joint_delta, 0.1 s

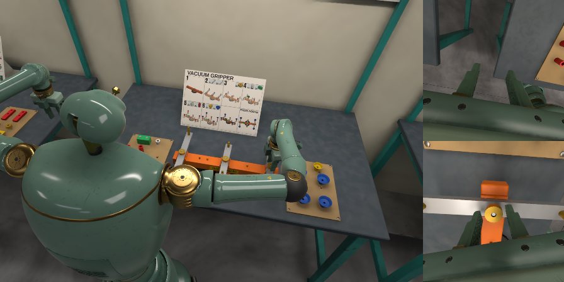R joints 103 84 -104 93 -120 98 -127, 410 -534 116, 0 0 -100, -96 -27 0, 40. L joints 129 79 -110 115 142 -121 76, 391 402 242, 0 0 -100, -1 -100 0, 45. Torso joints 337. Base. Camera -360 -377 1019, 69 10 -72, 17 -99 3

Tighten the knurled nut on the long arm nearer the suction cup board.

R476499525497497504792481 L500500500499500500499500 B500500500
